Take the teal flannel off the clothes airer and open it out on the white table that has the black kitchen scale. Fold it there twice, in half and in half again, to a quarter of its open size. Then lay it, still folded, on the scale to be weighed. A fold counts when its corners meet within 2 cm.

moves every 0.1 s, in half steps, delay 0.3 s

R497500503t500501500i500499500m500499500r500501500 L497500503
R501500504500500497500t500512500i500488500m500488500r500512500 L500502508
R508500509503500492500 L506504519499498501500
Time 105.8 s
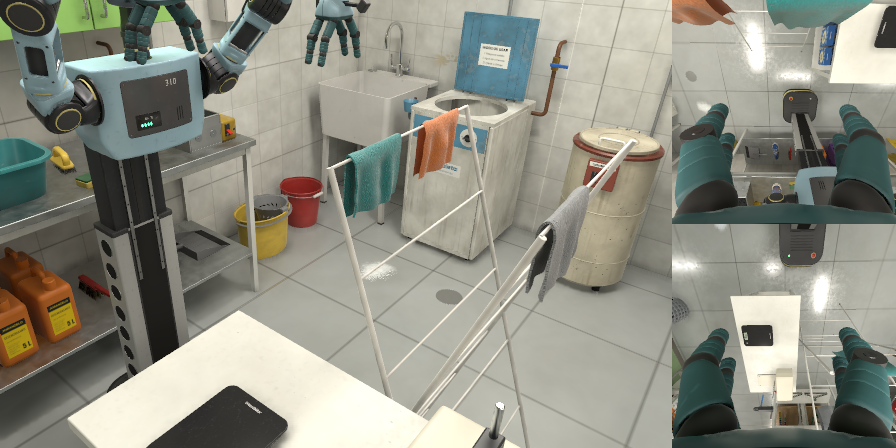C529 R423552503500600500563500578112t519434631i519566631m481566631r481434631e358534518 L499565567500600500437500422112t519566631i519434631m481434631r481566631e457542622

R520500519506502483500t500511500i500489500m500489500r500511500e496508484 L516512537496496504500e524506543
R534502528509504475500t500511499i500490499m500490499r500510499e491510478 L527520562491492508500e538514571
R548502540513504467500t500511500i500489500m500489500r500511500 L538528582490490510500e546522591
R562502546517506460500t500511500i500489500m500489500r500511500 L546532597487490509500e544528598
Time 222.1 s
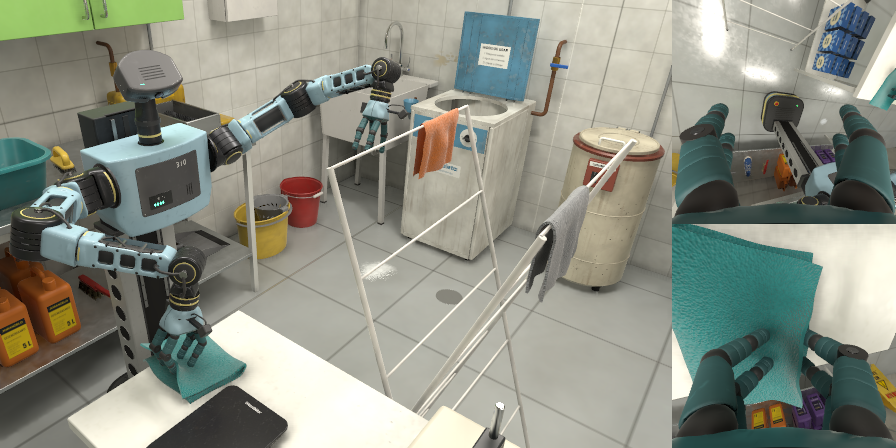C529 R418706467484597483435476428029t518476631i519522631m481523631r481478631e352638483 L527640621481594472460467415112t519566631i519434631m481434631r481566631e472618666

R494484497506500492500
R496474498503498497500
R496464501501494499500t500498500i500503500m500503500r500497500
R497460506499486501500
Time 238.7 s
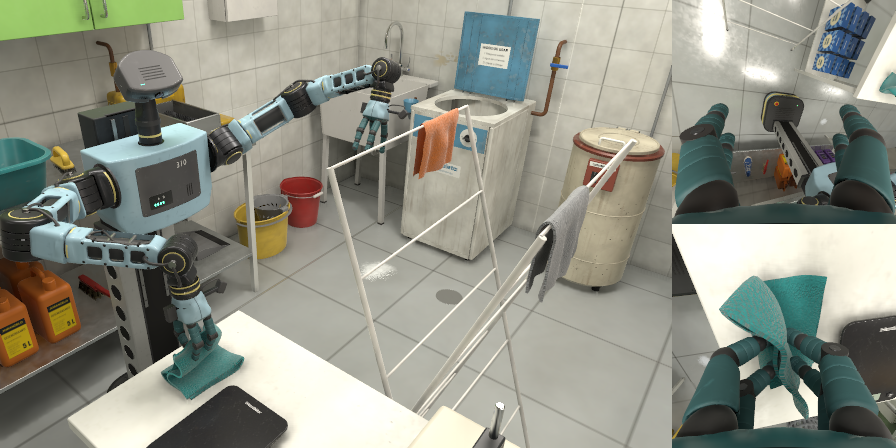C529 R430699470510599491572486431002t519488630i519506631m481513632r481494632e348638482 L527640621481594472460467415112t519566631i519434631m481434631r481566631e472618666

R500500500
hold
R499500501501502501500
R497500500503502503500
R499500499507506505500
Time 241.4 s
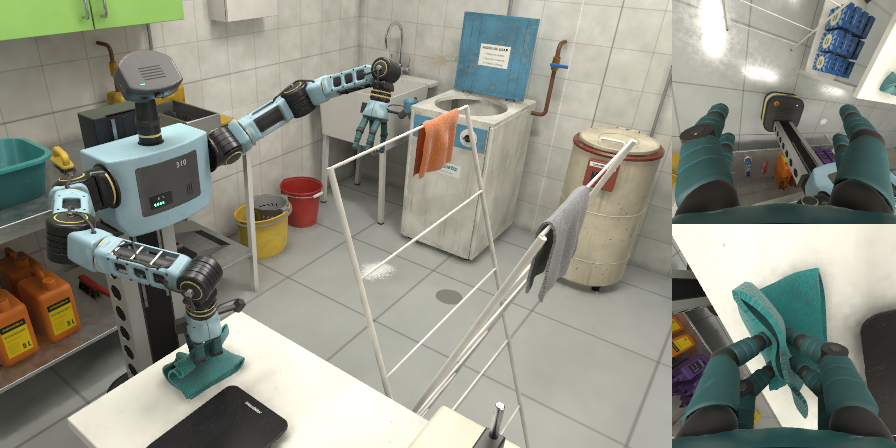C529 R433701468489598518551521417002t518487630i519506631m481513632r481493632e367642486 L527640621481594472460467415112t519566631i519434631m481434631r481566631e472618666

hold
hold
hold
R496500501
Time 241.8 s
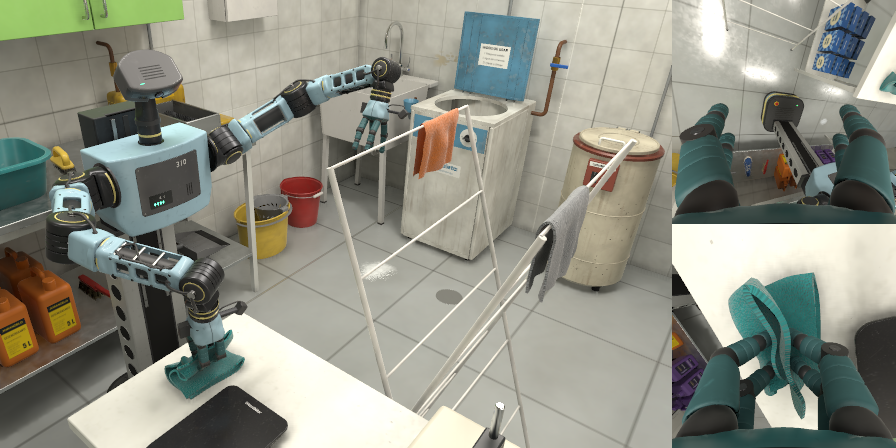C529 R434704467492599512555514418002t518487630i519506631m481513632r481493632e366641486 L527640621481594472460467415112t519566631i519434631m481434631r481566631e472618666

R494496503
R490492504503504500500
R487488507
R484486509504506502500
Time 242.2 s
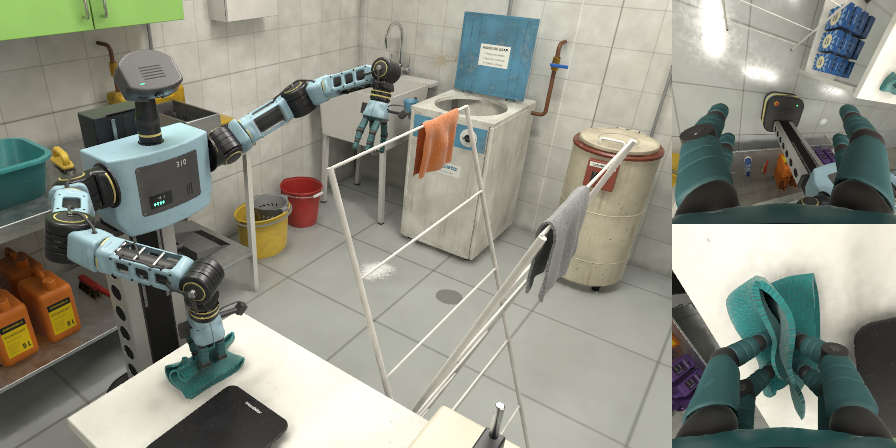C529 R434704467492599512555514418002t518487630i519506631m481513632r481493632e366641486 L527640621481594472460467415112t519566631i519434631m481434631r481566631e472618666

R484484509503506503500
R486486508503506503500
R490490507
hold
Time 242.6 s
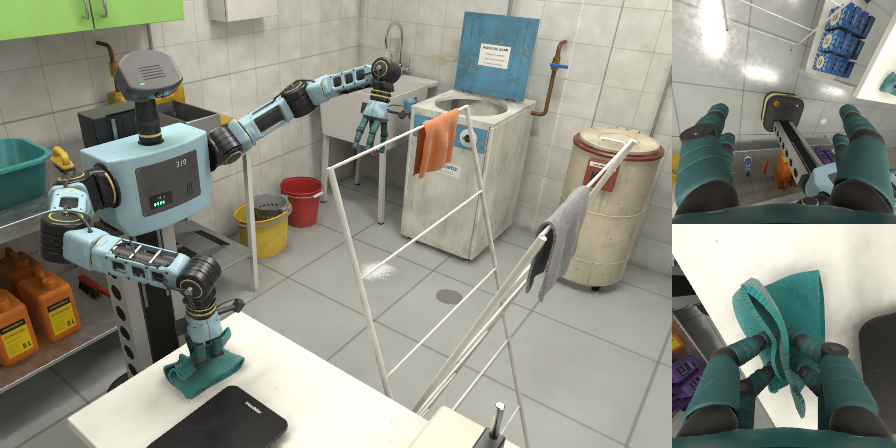C529 R433702468492599513553516417002t518487630i519506631m481513632r481493632e365641486 L527640621481594472460467415112t519566631i519434631m481434631r481566631e472618666

R496496501503502500500
R497498500
hold
R497500500500500500500
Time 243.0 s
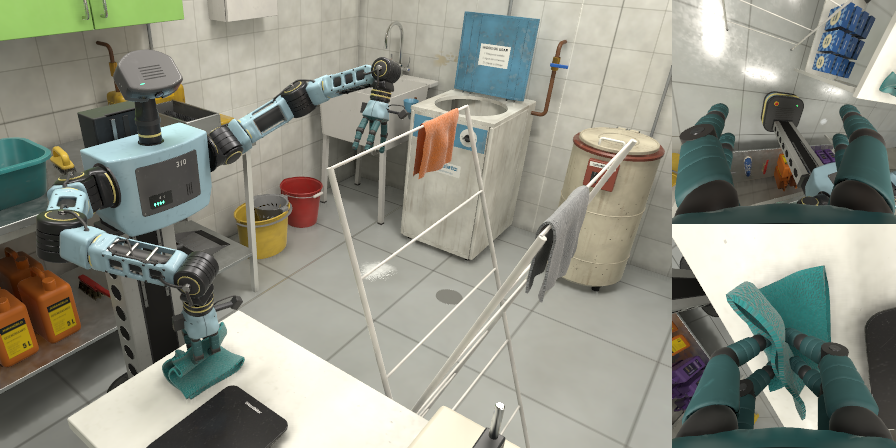C529 R431701469491599514551517416002t518487630i519506631m481513632r481493632e363640485 L527640621481594472460467415112t519566631i519434631m481434631r481566631e472618666

hold
R499500501501500501500
R499500501504500502500
R499502501508498506500
R499504499515496510500
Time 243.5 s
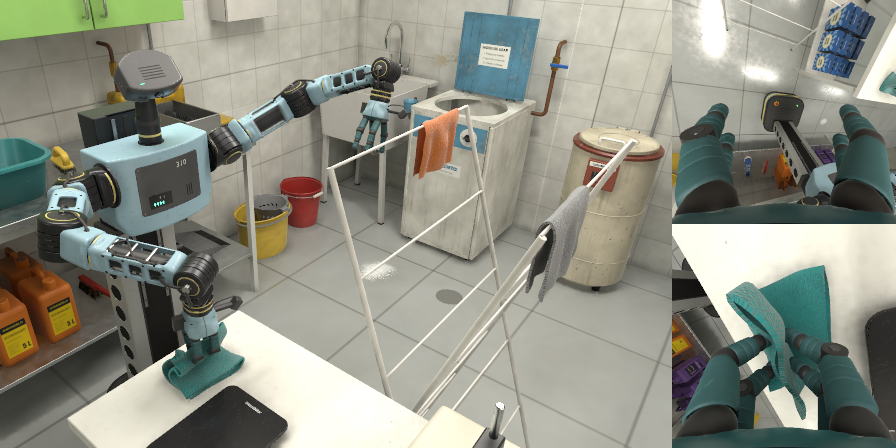C529 R431701469491598515551518416002t518487630i519506631m481513632r481493632e363640485 L527640621481594472460467415112t519566631i519434631m481434631r481566631e472618666

R500504497518494511500t500509496i500484491m500480490r500519489
R502504496514494509500t500500499i500499497m500494496r500503496
R503502497t500489501i500516500m500510499r500486499
R503500497499496499500t500485501i500522500m500516499r500480499
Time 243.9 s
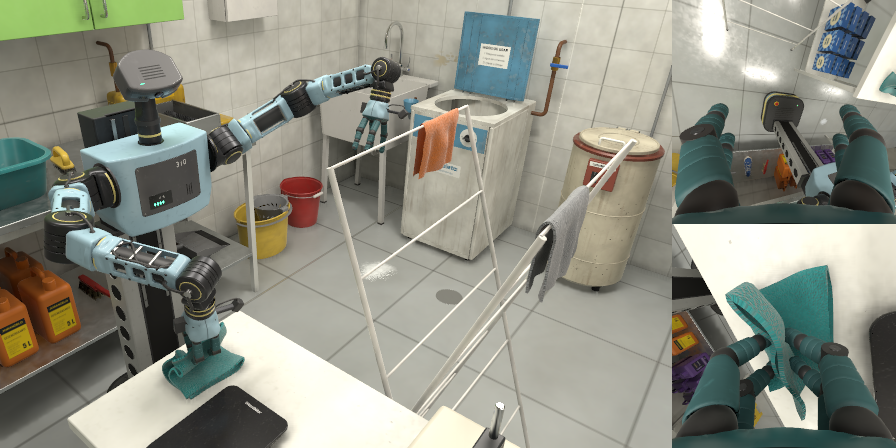C529 R431701469487597521551524418002t518487630i519505631m481513632r481493632e366641486 L527640621481594472460467415112t519566631i519434631m481434631r481566631e472618666

R502500496493498495500t500485501i500522500m500517500r500479499
R502498496490498493500t500493500i500513500m500510500r500487500
R502498496489498491500i500505500m500504500r500495500
R502498496490498493500
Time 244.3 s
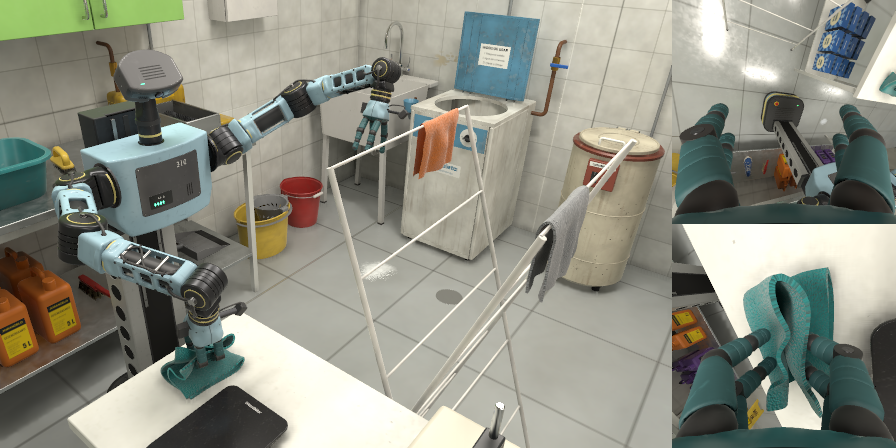C529 R432701469484596524553529420028t518476631i519520631m481522631r481480631e372643488 L527640621481594472460467415112t519566631i519434631m481434631r481566631e472618666

R502498496490496493500
R503498494489498494500
R505498493488496492500
R507498490485496490500
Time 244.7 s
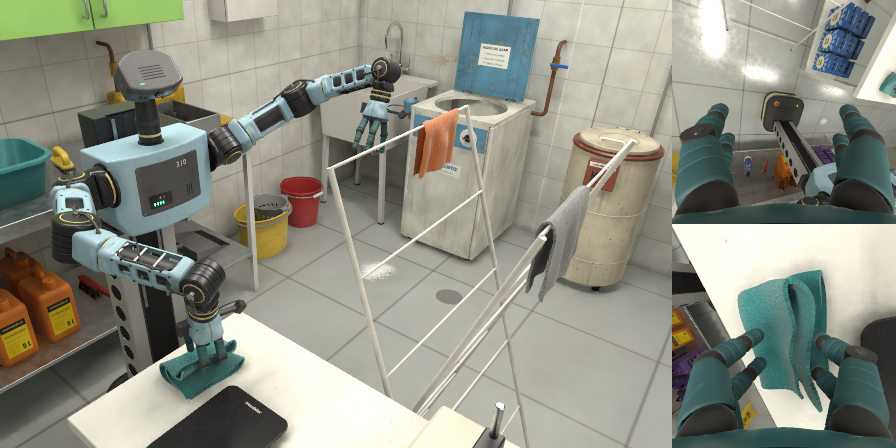C529 R433701468488598518555522419041t518471631i519529631m481528631r481471631e369642487 L527640621481594472460467415112t519566631i519434631m481434631r481566631e472618666

R509496486482492487500
R512494483479490484500
R512484483477488481500
R509468486477486481500e472478493
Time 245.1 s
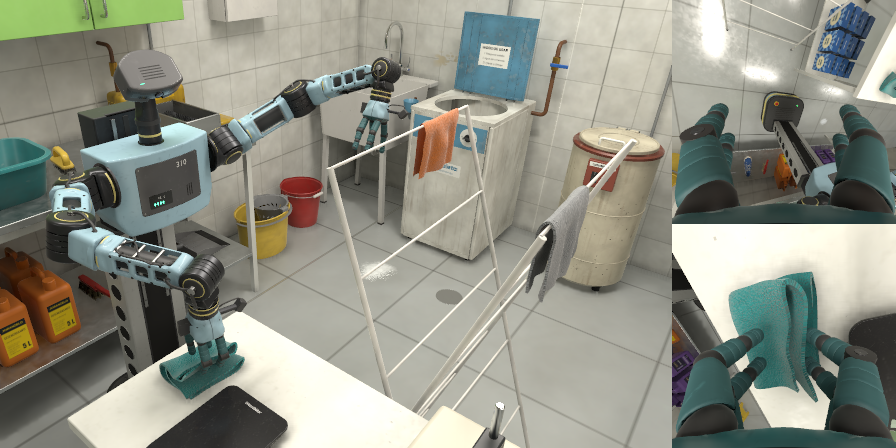C529 R435701466493599509558512419041t518471631i519529631m481528631r481471631e366641486 L527640621481594472460467415112t519566631i519434631m481434631r481566631e472618666

R497454497480484481500t500499500i500501500m500502500r500499500e455468493
R478444512482482484500e440468491
R455446531484480482500m500501500
R430450545484480482500t500499500i500501500r500499500
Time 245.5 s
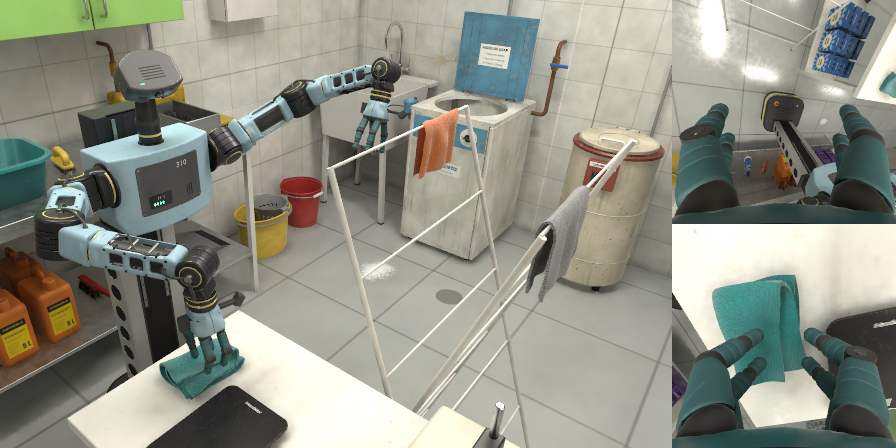C529 R437698463502600497564497423041t518471631i519529631m481529631r481471631e362639485 L527640621481594472460467415112t519566631i519434631m481434631r481566631e472618666

R424460551485482484500
R435472544488486487500
R456484529493490493500
R477494516
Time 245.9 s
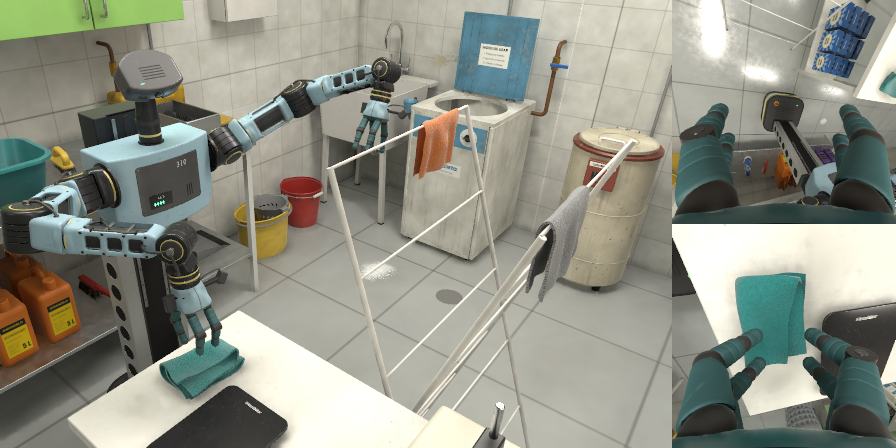C529 R430690468513598488571482432043t518470631i519529631m481530631r481471631e349634483 L527640621481594472460467415112t519566631i519434631m481434631r481566631e472618666

hold
hold
hold
hold
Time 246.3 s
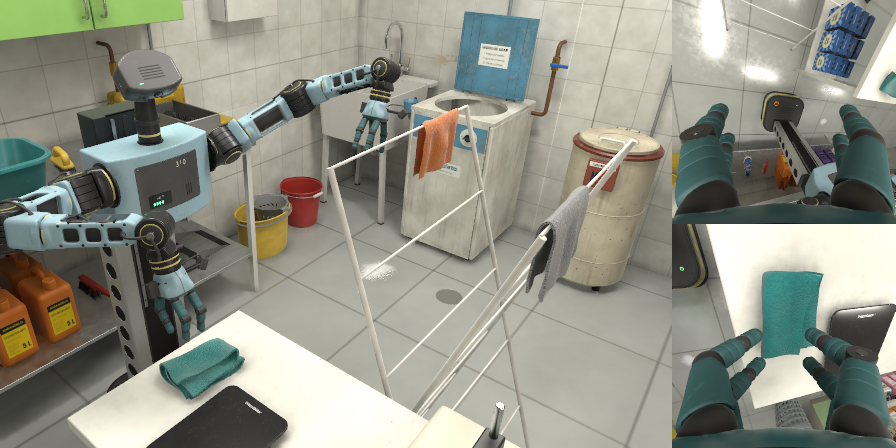C529 R423687473519597484573475437043t518470631i519530631m481530631r481470631e336635483 L527640621481594472460467415112t519566631i519434631m481434631r481566631e472618666

R497502497503500503500t500494500i500506500m500506500r500494500
R500506492505500506500t500482500i500518500m500518500r500482500
R502512485511500512500t500482500i500518500m500518500r500482500
R504518477513498517500
R504522472518498522500
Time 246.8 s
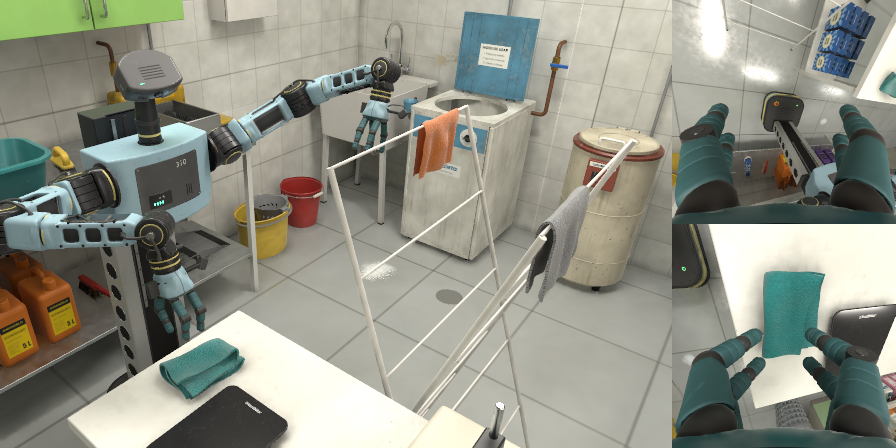C529 R423687473518597485574476437045t518469631i519531631m481531631r481469631e336635483 L527640621481594472460467415112t519566631i519434631m481434631r481566631e472618666

R505524470520498525500
R505524468520498525500
R507524469520498525500m500501500r500499500e573504508
R504526469519498523500e577506510
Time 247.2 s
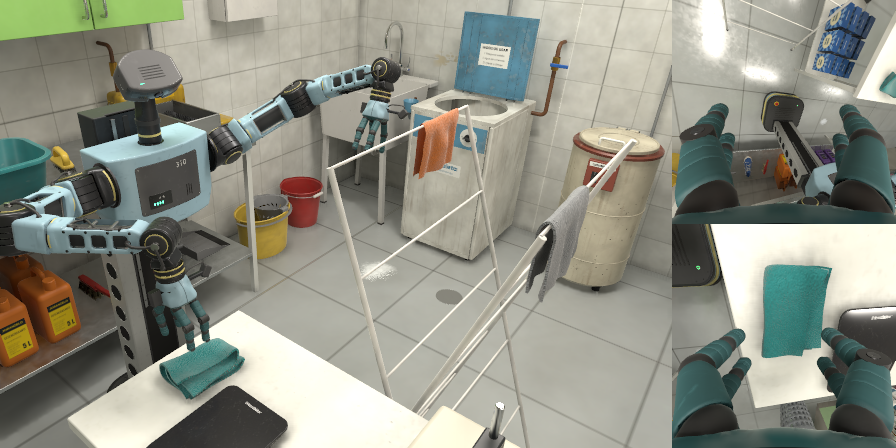C529 R424690469509599492576488436080t518452631i519547631m481547631r481453631e342635483 L527640621481594472460467415112t519566631i519434631m481434631r481566631e472618666

R505524470519498523500
R504526475516498520500
R502526479513498517500
R501532486508498512500
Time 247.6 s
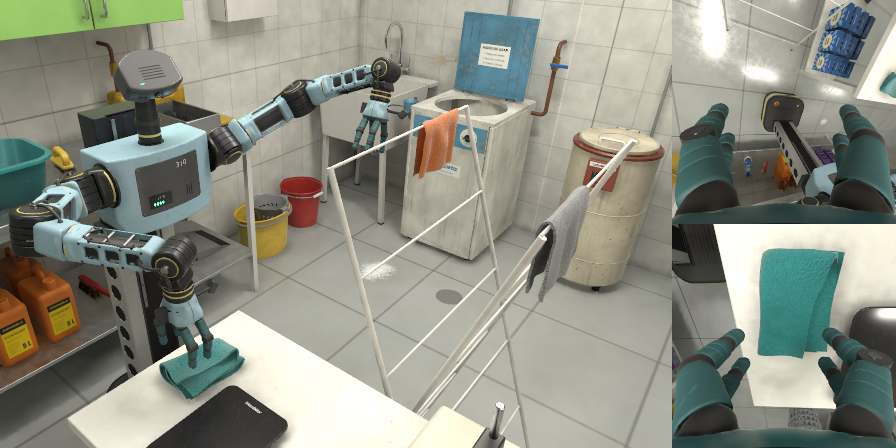C529 R425694464495600505577507436081t518451631i519548631m481548631r481452631e354636483 L527640621481594472460467415112t519566631i519434631m481434631r481566631e472618666

R499534493
R497534497
R497532500500500500500
R497528500
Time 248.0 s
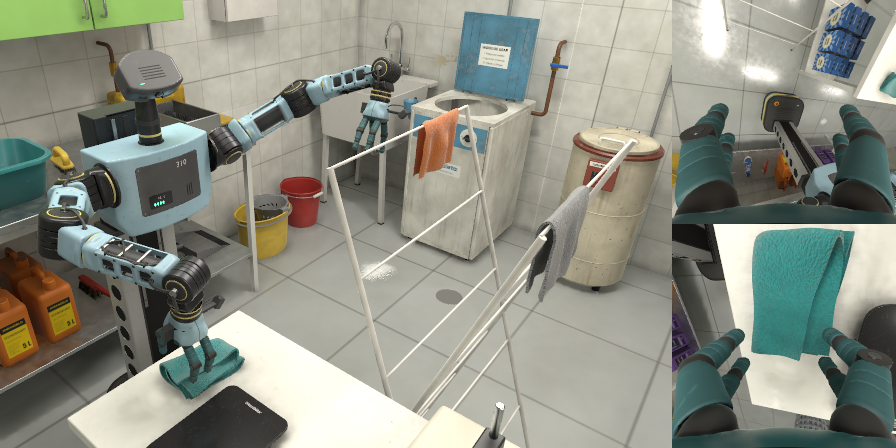C529 R425699460483598514576522439081t518451631i519548631m481549631r481451631e366640486 L527640621481594472460467415112t519566631i519434631m481434631r481566631e472618666

R499522501
R499514501
R499508501
Ri500501500
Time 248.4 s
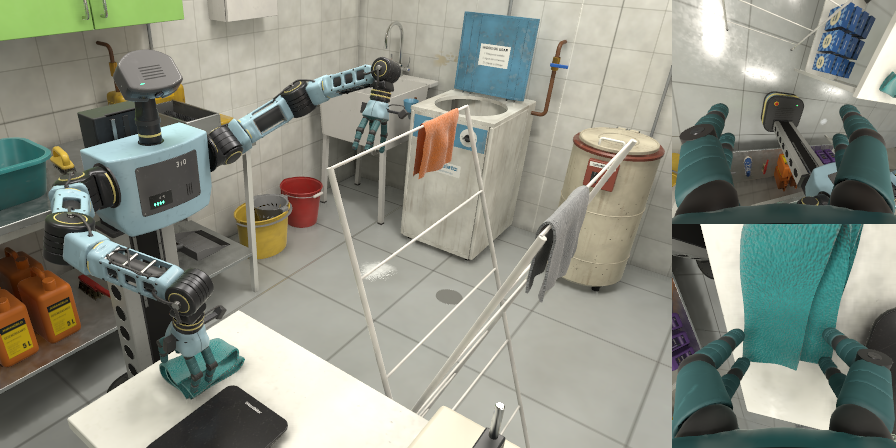C529 R425704460482597514576523439081t518451631i519548631m481549631r481451631e366642486 L527640621481594472460467415112t519566631i519434631m481434631r481566631e472618666

hold
hold
Rt500505500i500496500m500495500r500505500
hold
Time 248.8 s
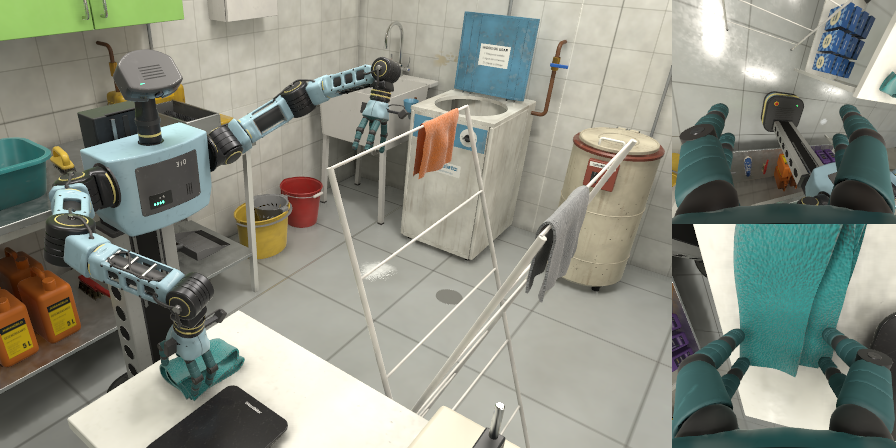C529 R425706460483597514576522439080t518451631i519548631m481548631r481451631e366643486 L527640621481594472460467415112t519566631i519434631m481434631r481566631e472618666

Rt500505500i500496500
Rt500506500i500490500m500491500r500509500
Rt500501500i500498500m500499500r500501500
Rm500499500r500501500
R497500500t500504500i500495500m500495500r500505500
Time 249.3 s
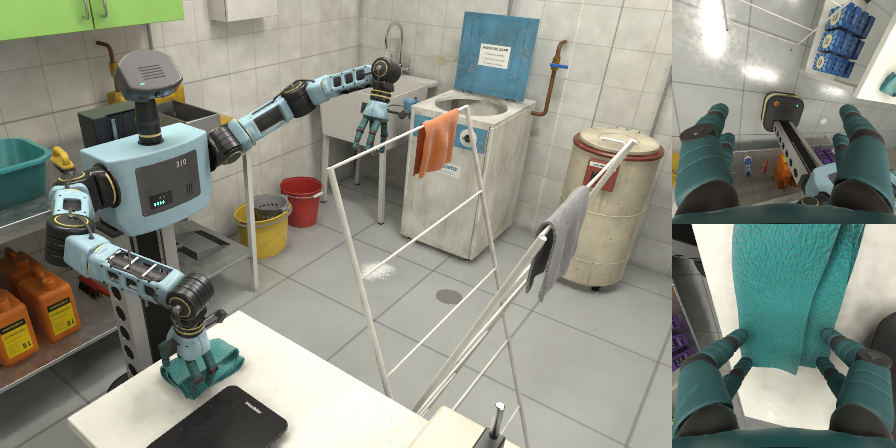C529 R425706460483598514576522439073t518456631i519545631m481545631r481455631e366643486 L527640621481594472460467415112t519566631i519434631m481434631r481566631e472618666

Rt500510499i500486499m500486499r500514499
R500502497t500516498i500477497m500477497r500523497
R502502496t500504500i500494500m500494500r500506500
R502502496t500512498i500484497m500484497r500516497
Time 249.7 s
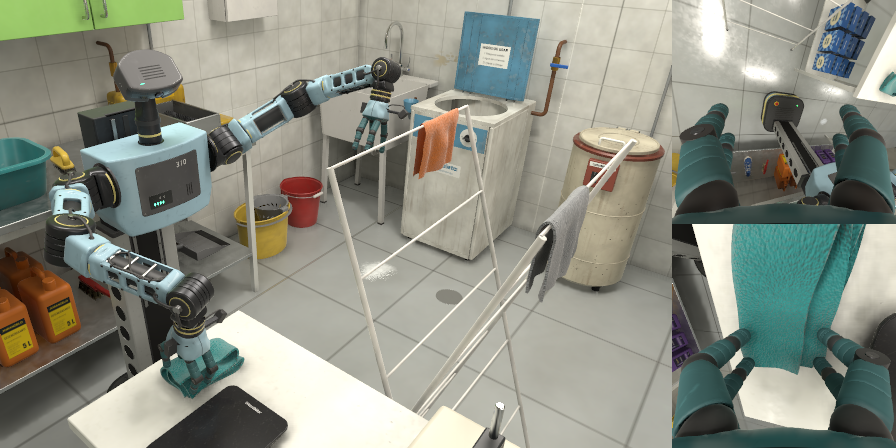C529 R425706460483597514576522439068t518458631i519542631m481542631r481458631e366643486 L527640621481594472460467415112t519566631i519434631m481434631r481566631e472618666

R503502497t500514498i500482496m500482496r500520496
R504504496t500511499i500487498m500487497r500515497
R504504496i500494500m500494499r500509499
R504504496t500502501m500499501
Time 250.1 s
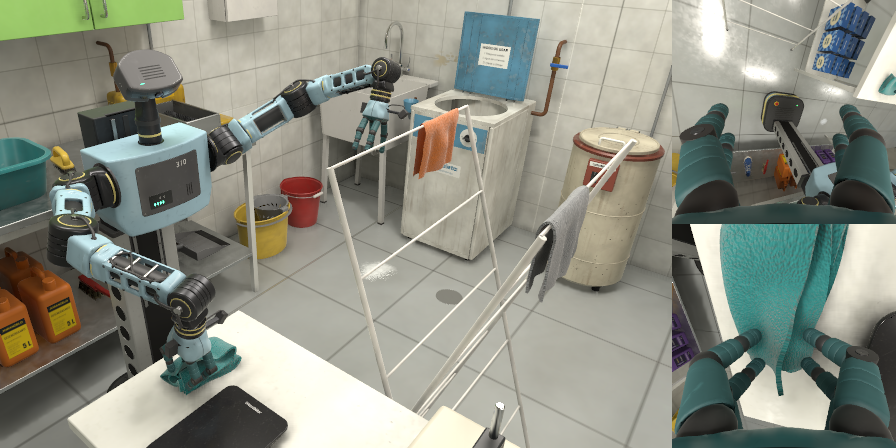C529 R426706459482597514576523439035t518473630i519524629m481524630r481473630e368643487 L527640621481594472460467415112t519566631i519434631m481434631r481566631e472618666

R503502494t500501501i500502501m500501501r500499501
R502502496t500500501i500502501m500502501r500498501
R502502496m500501501r500498501
Ri500503501m500502501r500498501
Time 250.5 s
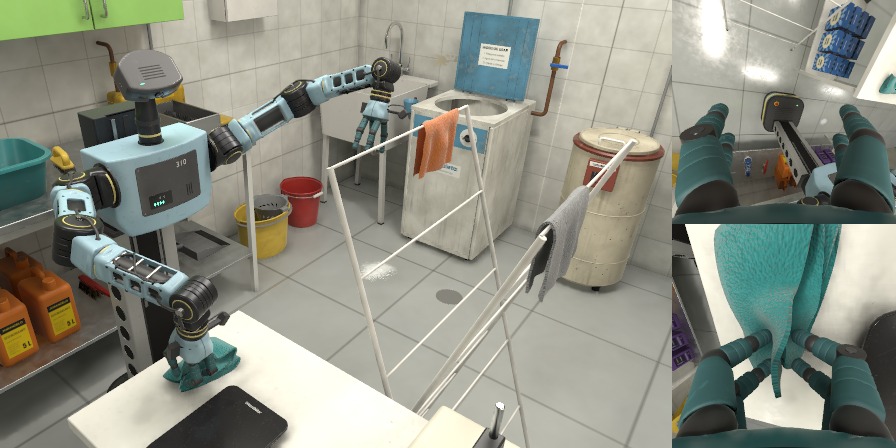C529 R427707459482597514576523439018t518481629i519515628m481516628r481483629e369644487 L527640621481594472460467415112t519566631i519434631m481434631r481566631e472618666

Ri500503501r500498501
Rt500499501
Rm500502501
Rr500499501
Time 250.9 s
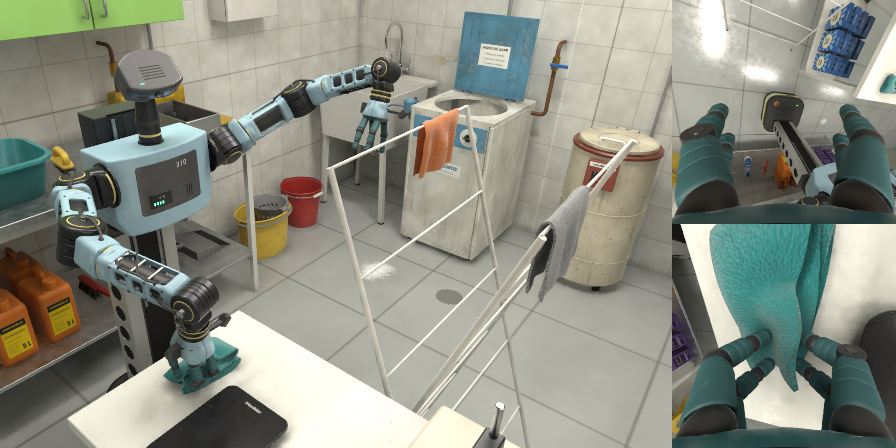C529 R428707458483597514576523439021t518480630i519517629m481518630r481481630e371644488 L527640621481594472460467415112t519566631i519434631m481434631r481566631e472618666

Ri500502501
hold
hold
Rt500498500i500503501m500502500r500498500
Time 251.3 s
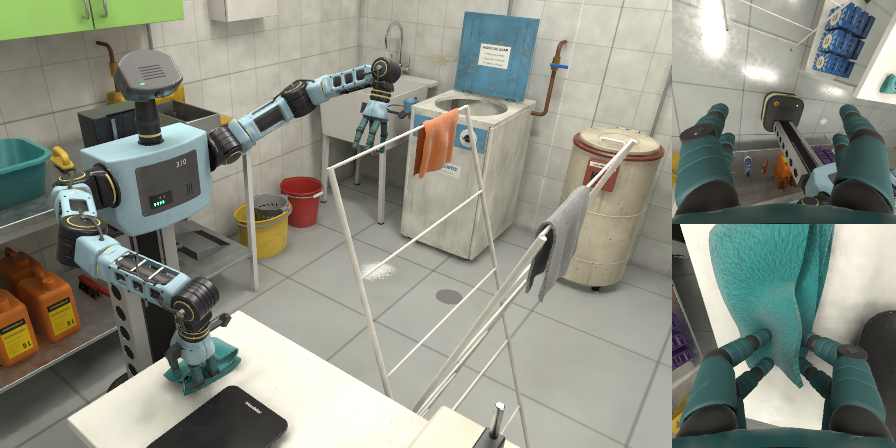C529 R428707458483597514576523439022t518480631i519518630m481519631r481480631e371644488 L527640621481594472460467415112t519566631i519434631m481434631r481566631e472618666

Rt500495500i500506501m500505500r500495500
Rt500494500i500508501m500507500r500494500
Rt500494500r500494500
Ri500507500r500497500
Rt500494500i500509500m500504500r500496500
Rt500494500i500508500
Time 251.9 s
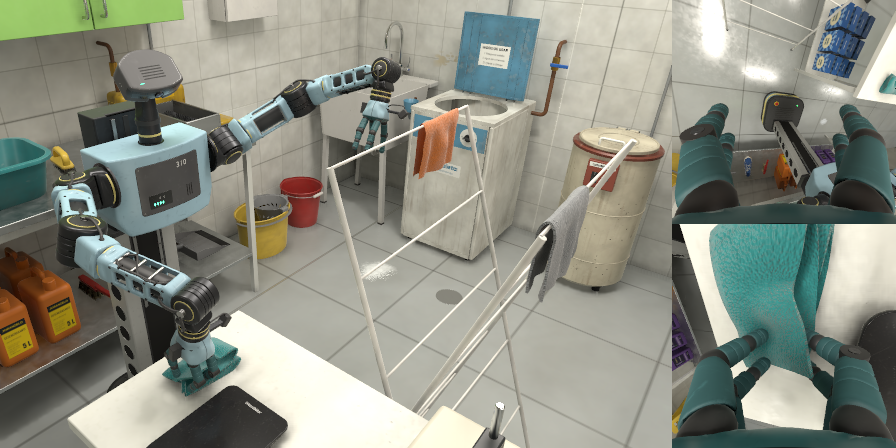C529 R428707458483597514576523439031t518476631i519523631m481524631r481475631e371644488 L527640621481594472460467415112t519566631i519434631m481434631r481566631e472618666

R496500501499500499500t501492500i500510500m500505500r500495500
R494500503t501493500i500508500
Rt501492500i500509500m500506500r500494500
R496500504499500499500i500502500r500495500
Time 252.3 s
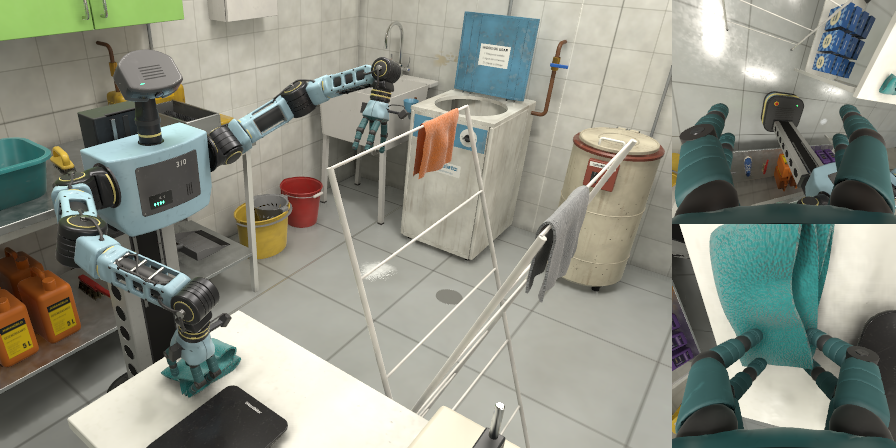C529 R428707458483597514576522439047t518468631i519532631m481529631r481471631e371644488 L527640621481594472460467415112t519566631i519434631m481434631r481566631e472618666

R496500504t500492500i500502500m500506500r500492500
R494500503497500497500i500500501r500493500
R494496503t499492500i500503500m500507500r500491499
R494488503r500492499
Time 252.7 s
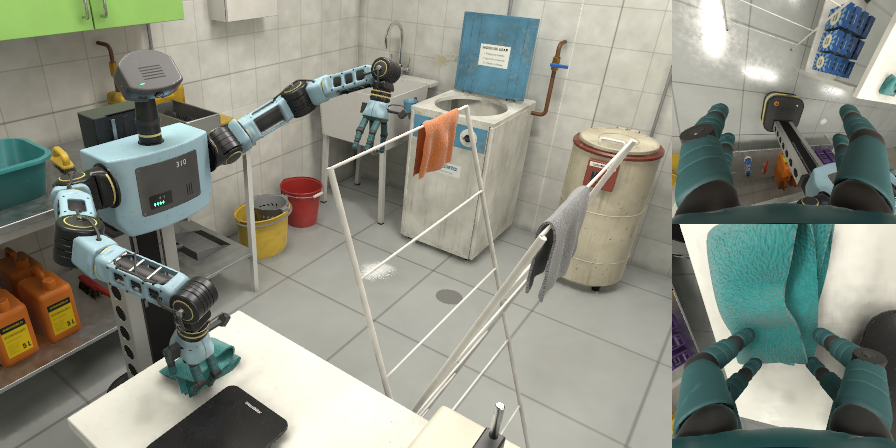C529 R428707458483598514576522439060t519462631i519538631m481534631r481465631e370644487 L527640621481594472460467415112t519566631i519434631m481434631r481566631e472618666

R494478503t499494500i500504500m500506500r500492499
R496464501t500497500r500494500
R497456500t500503500r500500501
R497456503t500505500r500503501
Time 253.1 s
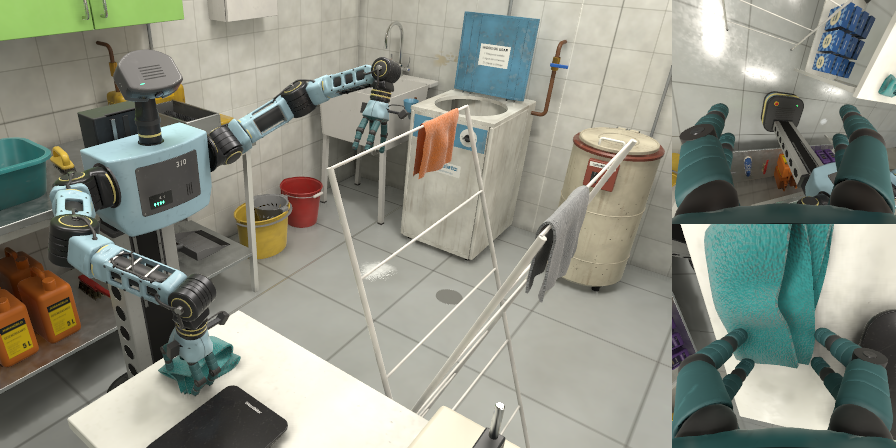C529 R427706459484598513576520439070t519454631i519540631m481540631r481456630e368643487 L527640621481594472460467415112t519566631i519434631m481434631r481566631e472618666

R494462505499500499500t500506501i500496500m500496501r500507501
R490462512496500496500t500506500m500495500e479474495
R485458522493500490500t500506500r500505500
R480458535487500483500t500501500i500499500m500499500r500501500
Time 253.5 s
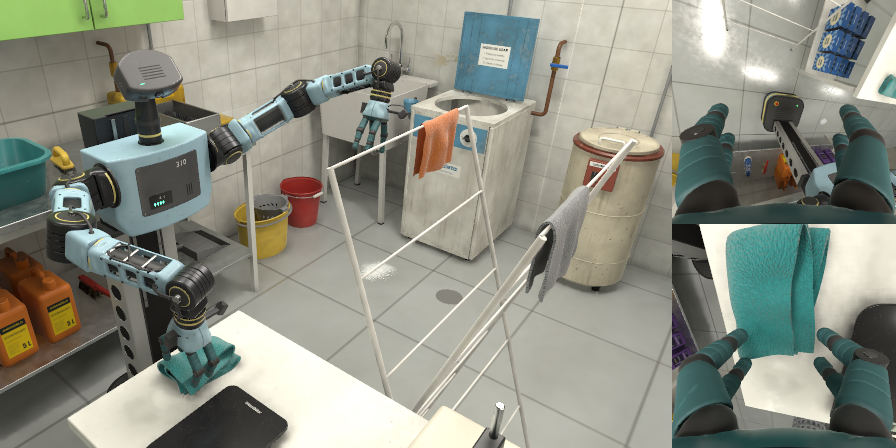C529 R427699459484598512576520438071t518455631i519542631m481543631r481455631e367641486 L527640621481594472460467415112t519566631i519434631m481434631r481566631e472618666

R476462544481500477500t500507500i500489499m500489499r500511499
R474466549480500472500t500502500i500498500m500498500r500502500
R475470550480500472500t500501500i500501500m500501500r500501500
R480478540484500477500r500498500
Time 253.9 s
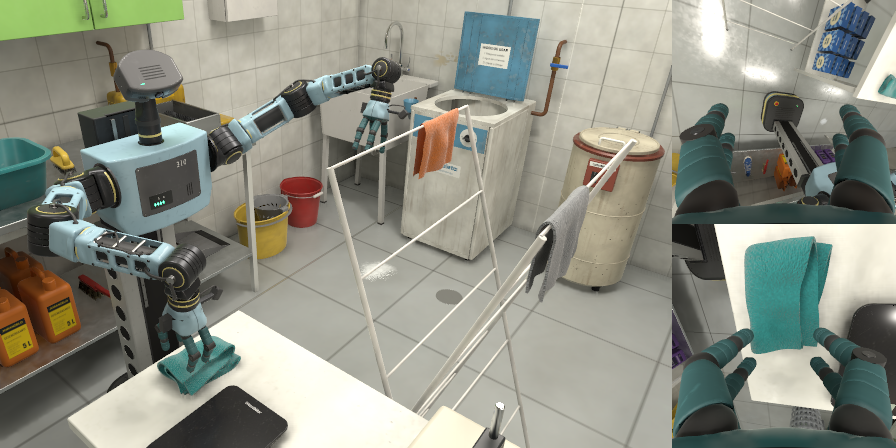C529 R425692463492600505577509437060t518461631i519537631m481537631r481461631e355635484 L527640621481594472460467415112t519566631i519434631m481434631r481566631e472618666

R486486529488500484500
R492492515495500491500
hold
hold
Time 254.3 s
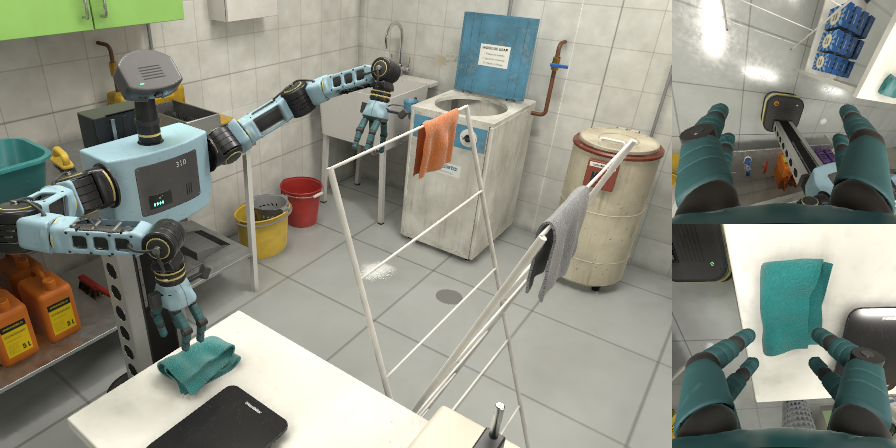C529 R422688469506600495578492437058t518463631i519537631m481537631r481462631e344634483 L527640621481594472460467415112t519566631i519434631m481434631r481566631e472618666

hold
hold
R497498503497456503500t500492500i500508500m500508500r500492500
R499498501494412505500t500480500i500520500m500520500r500480500e503500500
R499500501490378507500t500480500i500523500m500523500r500477500
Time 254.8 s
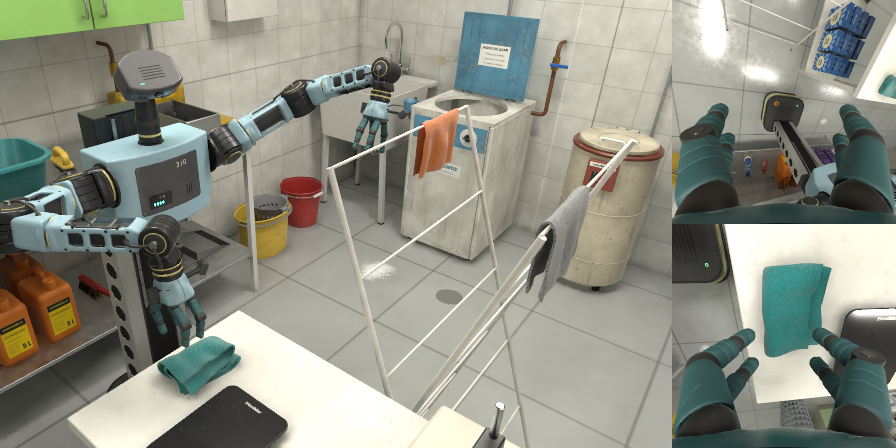C529 R422688470508599493577490438059t518462631i519538631m481538631r481462631e341634483 L527640621481594472460467415112t519566631i519434631m481434631r481566631e472618666

R497500500488368508500t500484500
R497500500488366508500e503500500
R497500500490364510500
R497498500490364510500
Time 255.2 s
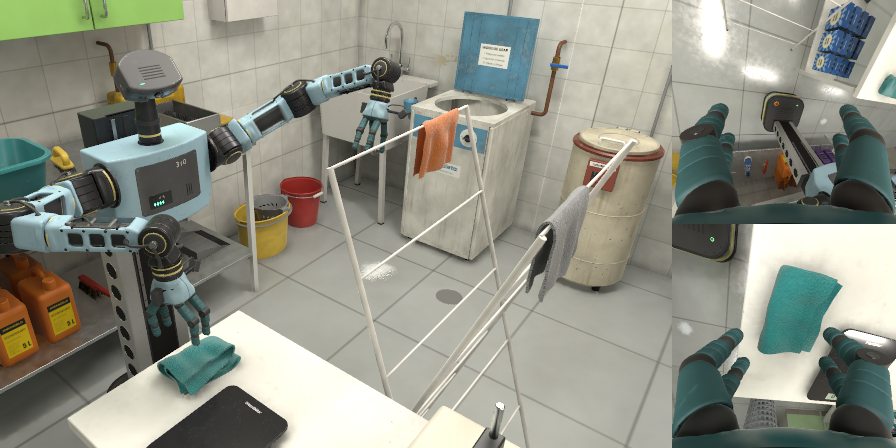C529 R422688471508599494595490471091t518446632i519553632m481553632r481447632e341634483 L527640621481594472460467415112t519566631i519434631m481434631r481566631e472618666

R499500501490364510500
R499500501488364508500e503500500
R499498501488364508500
R497498500488364508500
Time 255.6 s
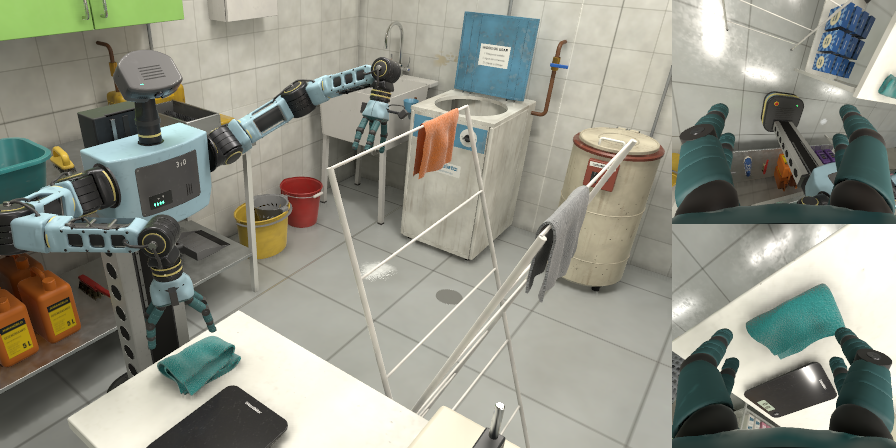C529 R422688471508599494588496547107t518438631i519562631m481562631r481439631e341635483 L527640621481594472460467415112t519566631i519434631m481434631r481566631e472618666

R497498500488366508500
R497500500488366508500
R499500501488366508500e504504499
R499500501488364508500
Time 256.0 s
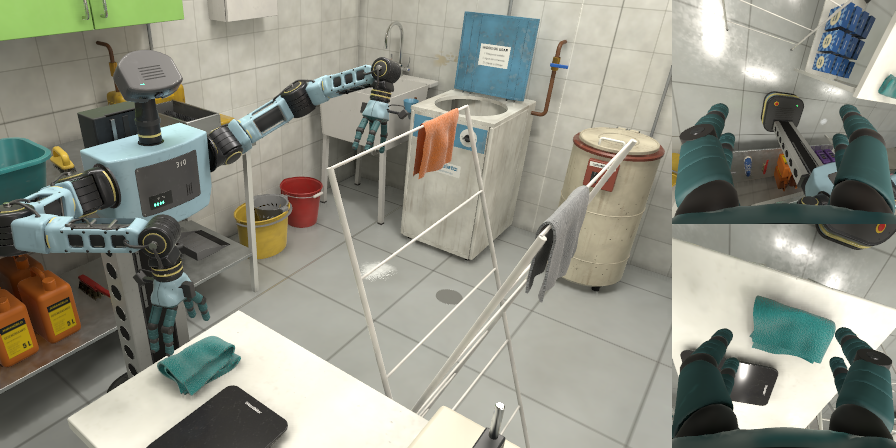C529 R422688471508599494530504595107t518438631i519562631m481562631r481438631e341635483 L527640621481594472460467415112t519566631i519434631m481434631r481566631e472618666

R497500500488372508500
R493502495493408504500e497500500
R491506487499450499500
R485512473506482492500
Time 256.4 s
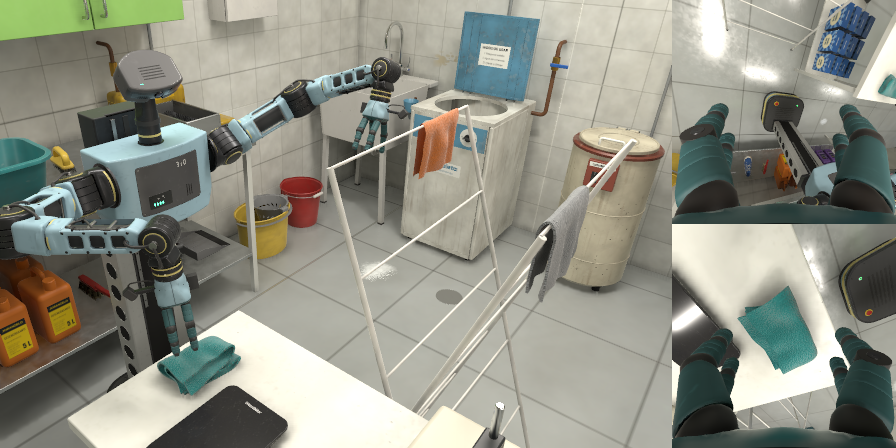C529 R422688471508599494454509588107t518438631i519562631m481562631r481438631e341636482 L527640621481594472460467415112t519566631i519434631m481434631r481566631e472618666

R480518458510496488500
R474524442515500484500
R471528434516502482500
R470530435516502482500
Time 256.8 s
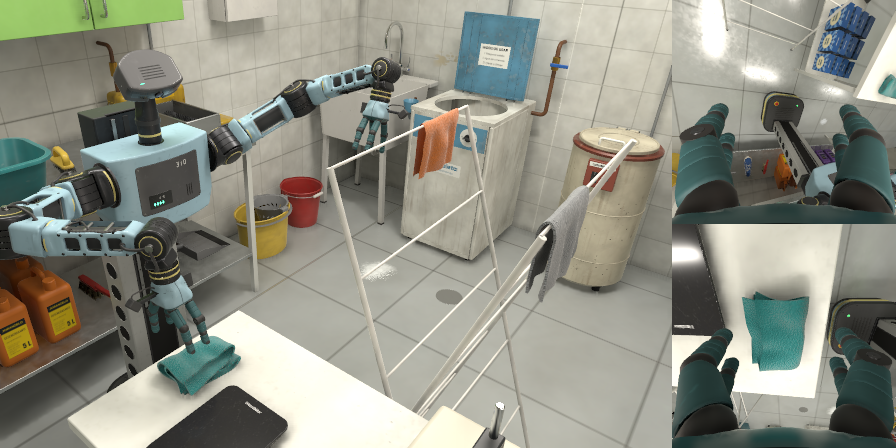C529 R421689468511599496423511562107t518438631i519562631m481562631r481438631e338638482 L527640621481594472460467415112t519566631i519434631m481434631r481566631e472618666

R473526441515502484500
R478520455512500486500
R484514468507502490500
hold
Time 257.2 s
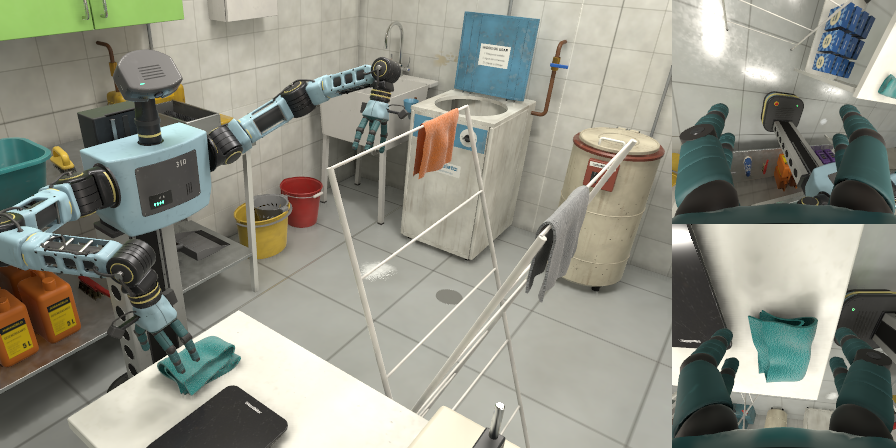C529 R417693459519598504424512564107t518438631i519562631m481562631r481438631e334641482 L527640621481594472460467415112t519566631i519434631m481434631r481566631e472618666

R495502494500500497500
R497500500
hold
hold
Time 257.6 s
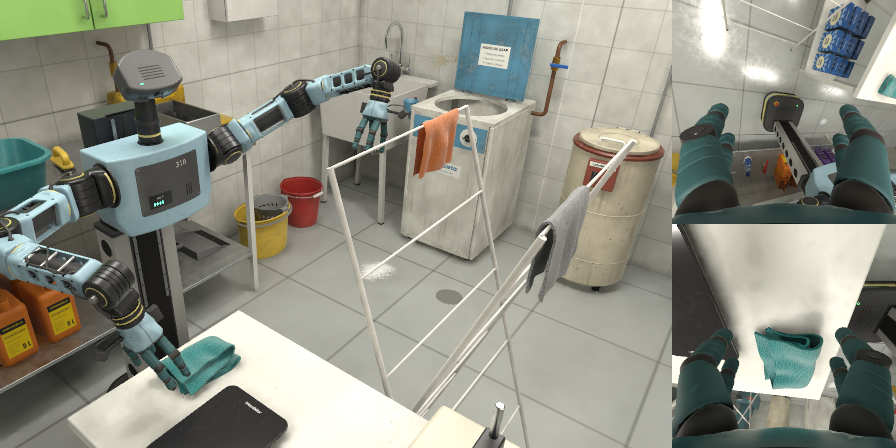C529 R414696453525596510425513565107t518438631i519562631m481562631r481438631e332643482 L527640621481594472460467415112t519566631i519434631m481434631r481566631e472618666

hold
hold
R500498503
R501498501
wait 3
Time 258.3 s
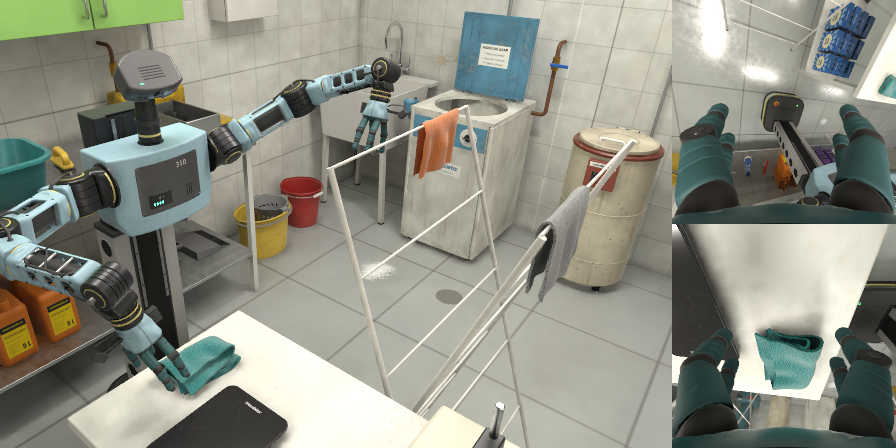C529 R414696452526596510425514564107t518438631i519562631m481562631r481438631e332644482 L527640621481594472460467415112t519566631i519434631m481434631r481566631e472618666

R501498504501500504500t500498500i500502500m500502500r500498500
R507498507502502511500
R514500512505502520500
R521502516506502530500
